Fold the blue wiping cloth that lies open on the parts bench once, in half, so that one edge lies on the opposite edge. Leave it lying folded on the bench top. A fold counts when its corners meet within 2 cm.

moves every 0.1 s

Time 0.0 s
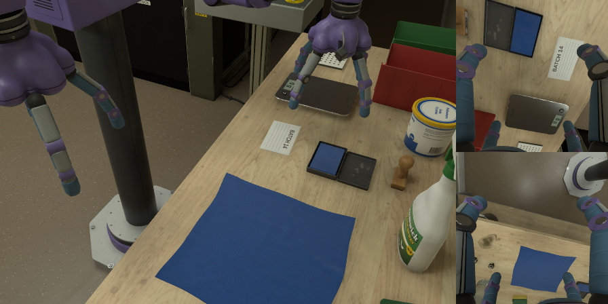C541 R427600370500600500584500554195t500390679i609500679m500609679r391500679 L558626451500600500416500446195t500610679i610500679m500390679r390500679

Rt500497498i498500500m500498500r502500500
Rt500485492m500492502
Rt500485492i498500500m500484505r502500500
Ri497500500m500484504r503500500
Rm500483504
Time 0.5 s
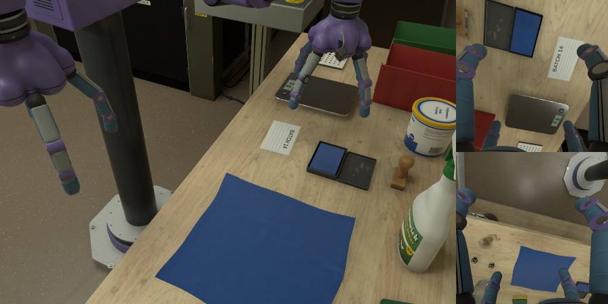C541 R427600370500600500584500554195t500375671i606500679m500594683r394500679 L558626451500600500416500446195t500610679i610500679m500390679r390500679

Rm500483503
Rm500484502
Rm500485502
Rm500487502
Rm500488501
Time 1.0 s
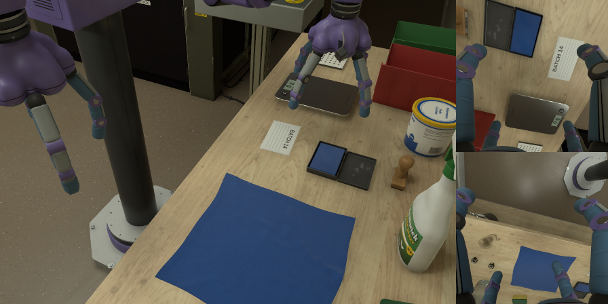C541 R427600370500600500584500554177t500375671i605500679m500572687r395500679 L558626451500600500416500446195t500610679i610500679m500390679r390500679

Rm500488501
Rm500487500
Rm500488500
Rt500499500m500488500
Rm500489500
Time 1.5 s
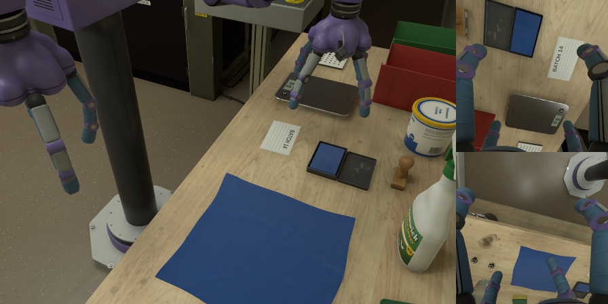C541 R427600370500600500584500554160t500374671i605500679m500554687r395500679 L558626451500600500416500446195t500610679i610500679m500390679r390500679

R501501500500499499500m500489500
R504503499501498498500t500499500m500488499
R507505498501496496500m500488499
R511507496501493494500m500488498
R515509495501491491500m500488498
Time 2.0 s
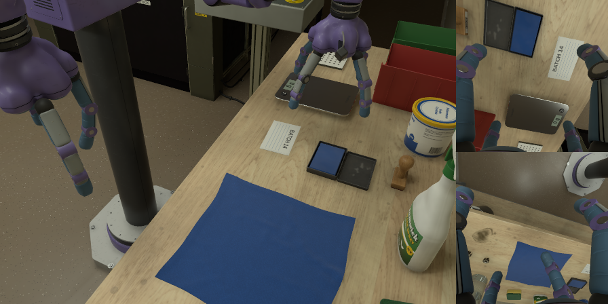C541 R430602369507600502579493561144t500373670i605500679m500537686r395500679 L558626451500600500416500446195t500610679i610500679m500390679r390500679

R519511494501489489500t500499499m500488497
R523513495501488486500m500488497
R526514494500487484500m500488497
R529514493500486483500m500489497
R531513492499486482500t500499500m500489496
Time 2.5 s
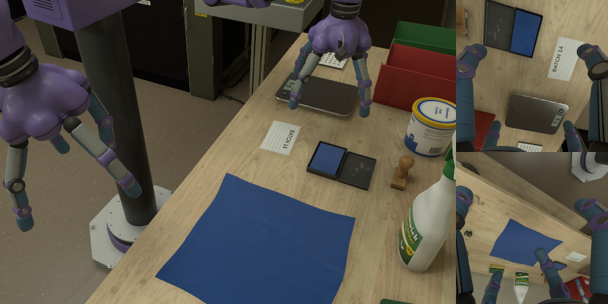C541 R444609366532595507559475577128t500372670i605500679m500520681r395500679 L558626451500600500416500446195t500610679i610500679m500390679r390500679

R533512492497487480500m500489496
R534512491496488478500t500499500m500489496
R534511491495489478500t500499500m500490496
R534510491494490478500
R533509490493492479500
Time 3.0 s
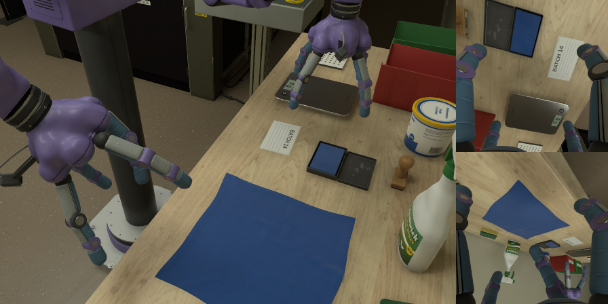C541 R462614362562578510529465589116t500370669i605500679m500506676r395500679 L558626451500600500416500446195t500610679i610500679m500390679r390500679

R531508489492493479500
R529506489492495480500
R525506489492497482500t500499500
R522505489492499484500t500499499
R519505490492500485500
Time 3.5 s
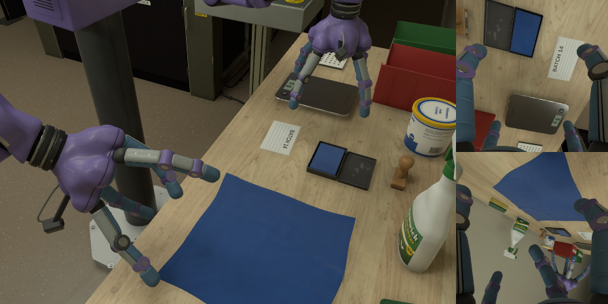C541 R476616356583556506512472595116t500369669i605500679m500505676r395500679 L558626451500600500416500446195t500610679i610500679m500390679r390500679

R516504491492500487500
R512504492494501490500
R510503493495502492500
R507502496496502494500
R505502497497501496500
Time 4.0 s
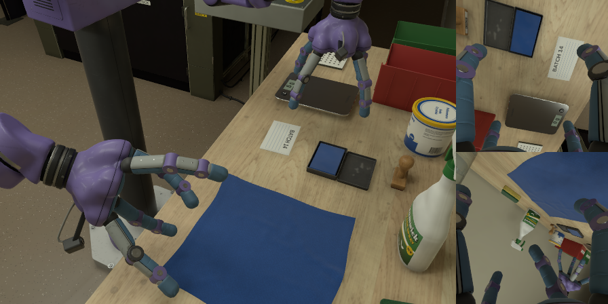C541 R481617353591542500509481598116t500369669i605500679m500505676r395500679 L558626451500600500416500446195t500610679i610500679m500390679r390500679

hold
R501501499500500499500
R500500500
hold
hold
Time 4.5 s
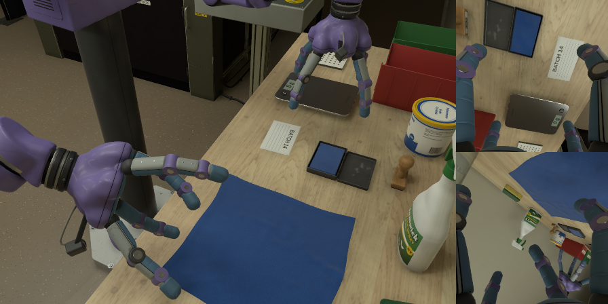C541 R482618352591541500509481598116t500369669i605500679m500505676r395500679 L558626451500600500416500446195t500610679i610500679m500390679r390500679

R502501500496500496500
R504502499492500492500
R504503498489501489500
R503502496487502488500
R500501498486503489500
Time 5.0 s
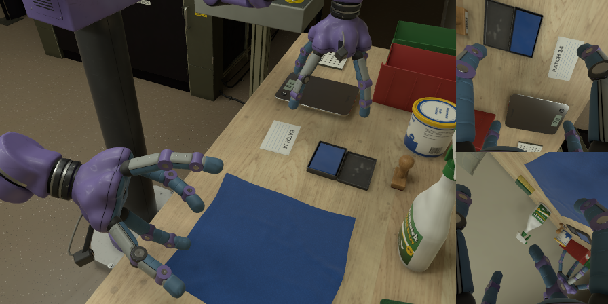C541 R483618351596526492509497600116t500369669i605500679m500505676r395500679 L558626451500600500416500446195t500610679i610500679m500390679r390500679

R499500500487504491500
R499500503488505493500
R499500504488506494500
R499501506489506496500
R499502507490506498500
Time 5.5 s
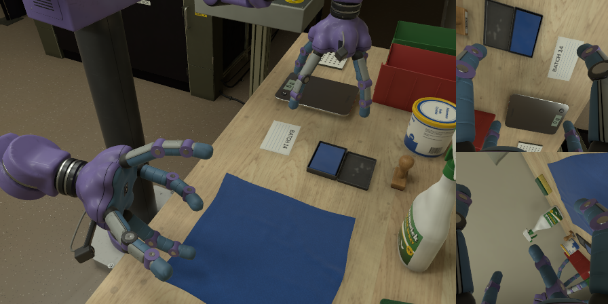C541 R483618352597513479519517597116t500369669i605500679m500505676r395500679 L558626451500600500416500446195t500610679i610500679m500390679r390500679

R499501508490507499500
R500499507490507500500
R501499508490507502500
R501501508491507503500
R501504509493507505500
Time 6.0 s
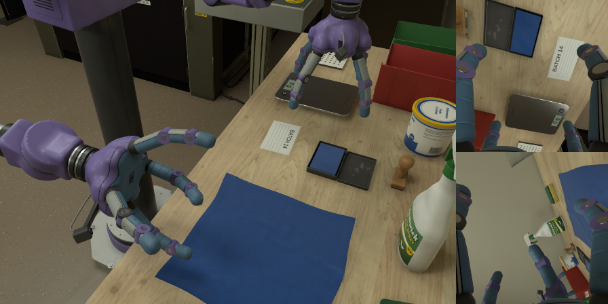C541 R483618356593510465530534589116t500369669i605500679m500505676r395500679 L558626451500600500416500446195t500610679i610500679m500390679r390500679

R501506510493507507500
R502506510493506508500
R503504509494505509500
R503503508494504510500
R503504508494504511500
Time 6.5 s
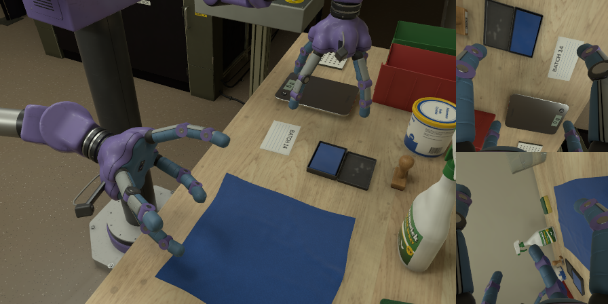C541 R484621360587520454532549581116t500369669i605500679m500505676r395500679 L558626451500600500416500446195t500610679i610500679m500390679r390500679

R505505507495503513500
R507505507495502514500
R508504507495500515500
R509504508496498516500
R511505506496496518500
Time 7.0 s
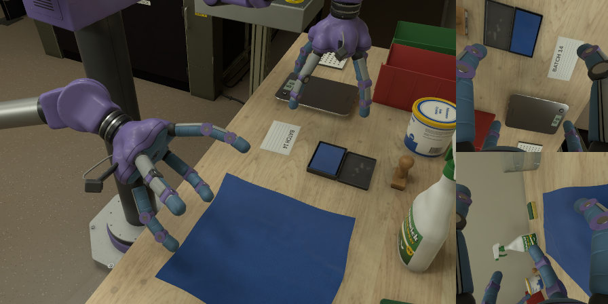C541 R487624364579538451517563576116t500369669i605500679m500505676r395500679 L558626451500600500416500446195t500610679i610500679m500390679r390500679

R512506504496494518500
R512505504497493518500
R512504504497492517500
R512504503497491517500
R512505502498491517500
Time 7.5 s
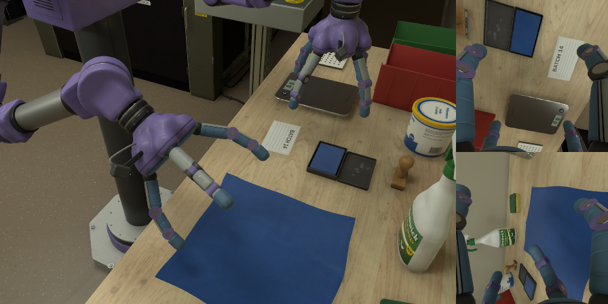C541 R493627366570559459485568572116t500369669i605500679m500505676r395500679 L558626451500600500416500446195t500610679i610500679m500390679r390500679

R512504502498490516500
R511504503498489516500
R510504502498489516500
R510504502498489516500
R510504502499489515500
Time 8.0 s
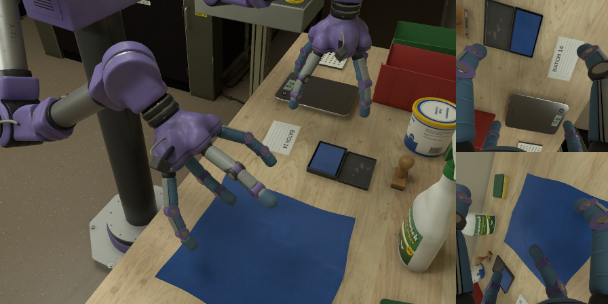C541 R499630368558576470452561563116t500369669i605500679m500505676r395500679 L558626451500600500416500446195t500610679i610500679m500390679r390500679

R509503502499489515500
R509502502499488515500
R508502502499488515500
R508502502499488515500
R507501503499488514500
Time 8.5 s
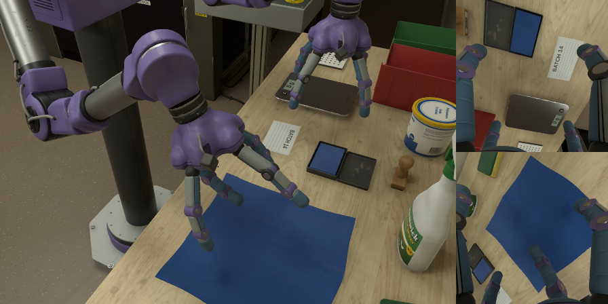C541 R502632369541589480425545549116t500369669i605500679m500505676r395500679 L558626451500600500416500446195t500610679i610500679m500390679r390500679

R506501503499490511500
R504501501500493508500
R502500501500496505500
hold
hold
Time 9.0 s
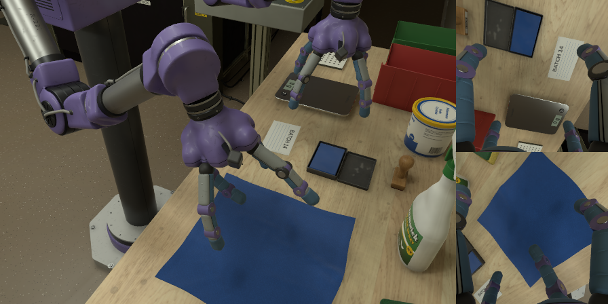C541 R504632370533593483417537541116t500369668i605500679m500505676r395500679 L558626451500600500416500446195t500610679i610500679m500390679r390500679

hold
hold
R500508499500501501500
R499518499501501502500
R499529500502500503500
R500534499502500504500
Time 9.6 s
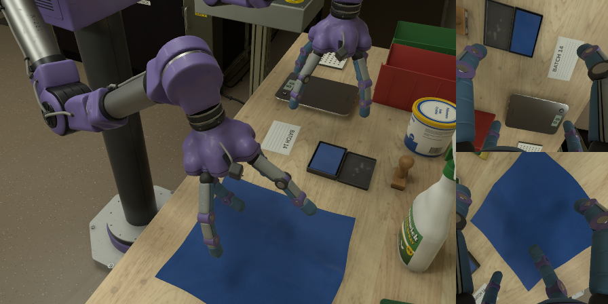C541 R503639370531594485416535542116t500369668i605500679m500505676r395500679 L558626451500600500416500446195t500610679i610500679m500390679r390500679

R500538499502500505500
R500537500502500504500
R500529500501500503500
R500518500
R500508500
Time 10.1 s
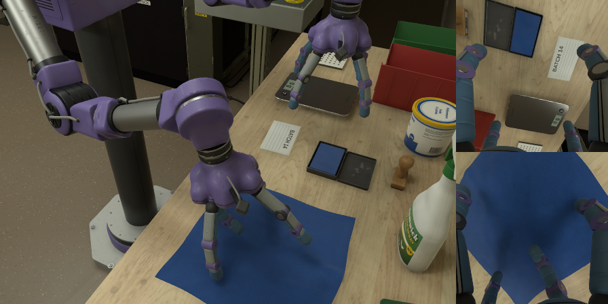C541 R503655370525596487414528543116t500369668i605500679m500505676r395500679 L558626451500600500416500446195t500610679i610500679m500390679r390500679

R500503500500500500500
R500500500
hold
hold
R500501500
R500503500
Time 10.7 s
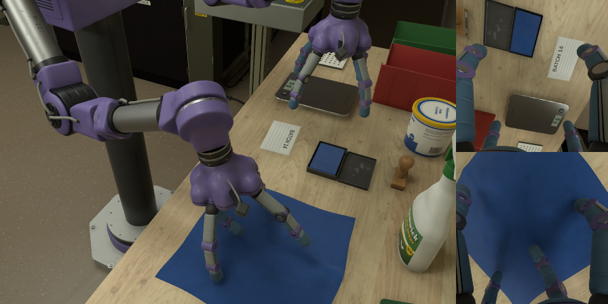C541 R503656370525596487414528543116t500369668i605500679m500505676r395500679 L558626451500600500416500446195t500610679i610500679m500390679r390500679

R500505500
R500505500
R500505500
R500505500
R500506500
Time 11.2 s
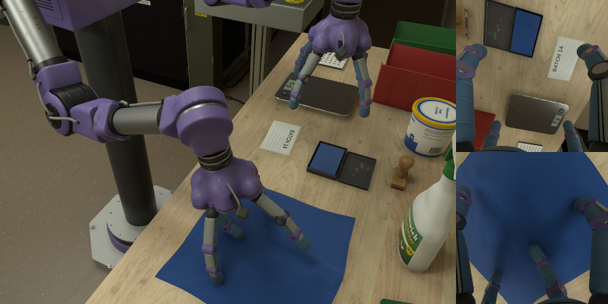C541 R503658370525596487414528543116t500369668i605500679m500505676r395500679 L558626451500600500416500446195t500610679i610500679m500390679r390500679

R500507500
R500500500
hold
hold
hold
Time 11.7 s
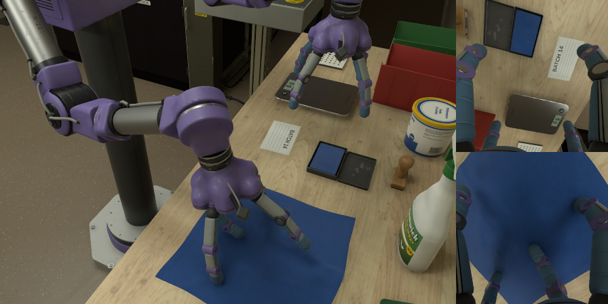C541 R503658370525596488414528543116t500369668i605500679m500505676r395500679 L558626451500600500416500446195t500610679i610500679m500390679r390500679

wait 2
R500502500
R500503500
hold
R499503500
hold
Ri499501500r501501500
R500503500i499502500r501502500
R497503502r501503500
R491503506i499503500
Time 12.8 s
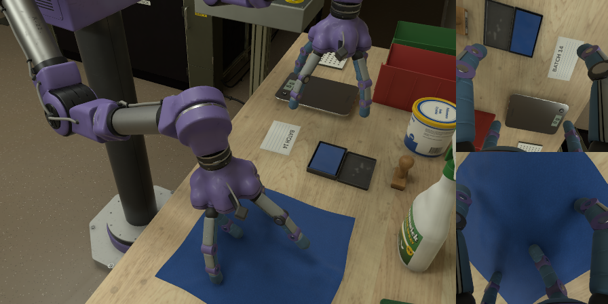C541 R503658370525596487414528543116t500369668i605500679m500505676r395500679 L558626451500600500416500446195t500610679i610500679m500390679r390500679

R483503511500500501500
R477503515
R473503519
R471503520
R471503520500500500500i500498501r501500501
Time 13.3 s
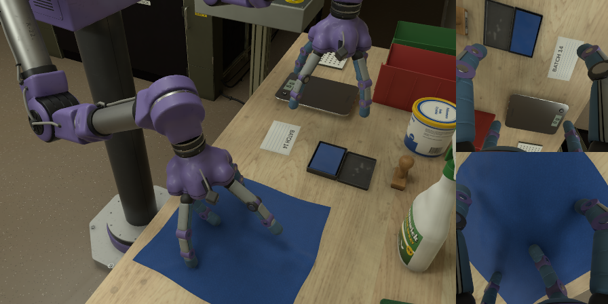C541 R490658379525596487415529543116t500369668i605501678m500505676r395500678 L558626451500600500416500446195t500610679i610500679m500390679r390500679

R471503519500500499500
R470503519499499498500i500497501r502501502
R470503519499499497500i499500501r503504502
R470503519498499496500i499502500r504506501
R470503519497500495500r504508500
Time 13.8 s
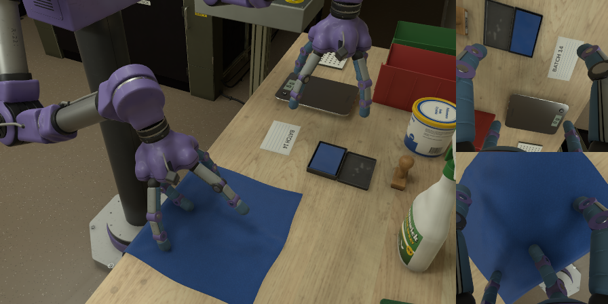C541 R476658389532593484417536542116t500369669i605498679m500505676r396498680 L558626451500600500416500446195t500610679i610500679m500390679r390500679

R474503517498500496500i499503499r502510499
R480503513498499497500i500503499r501510498
R488500508498499498500i500504500r500509499
R492494504497499497500i500504500r500505500
R496489501496500494500i500501501r500500502
